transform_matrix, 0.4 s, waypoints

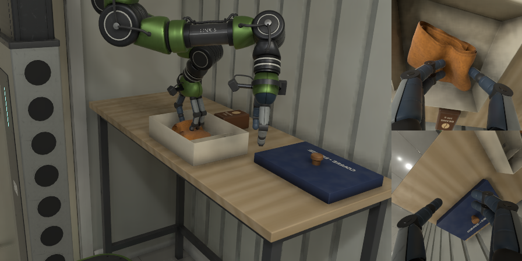R 304 -476 137, 10 14 -98, 60 78 17, 55, tips 0 -36 146, 12 35 146, -12 36 146. L 320 -123 49, 0 0 -100, -13 99 0, 42, tips 0 31 146, 12 -29 147, -12 -29 147. Base. Camera -376 -1239 497, 51 79 -34, 85 -53 3
right matrix: -0.791 0.603 0.105 0.304 0.612 0.778 0.140 -0.476 0.003 0.175 -0.985 0.137; gripper: 0.055; thumb: 0.000 -0.036 0.146; index: 0.012 0.035 0.146; middle: -0.012 0.036 0.146
left matrix: -0.991 -0.132 0.001 0.320 -0.132 0.991 0.002 -0.123 -0.001 0.002 -1.000 0.049; gripper: 0.042; thumb: 0.000 0.031 0.146; index: 0.012 -0.029 0.147; middle: -0.012 -0.029 0.147
base: 0.000 0.000 0.000

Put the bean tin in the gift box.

right matrix: -0.791 0.603 0.105 0.305 0.612 0.779 0.139 -0.475 0.003 0.174 -0.985 0.137; index: 0.012 0.036 0.146
left matrix: -0.990 -0.140 0.001 0.319 -0.140 0.990 0.003 -0.121 -0.002 0.002 -1.000 0.052; gripper: 0.052; thumb: 0.000 0.035 0.146; index: 0.012 -0.035 0.147; middle: -0.012 -0.034 0.146
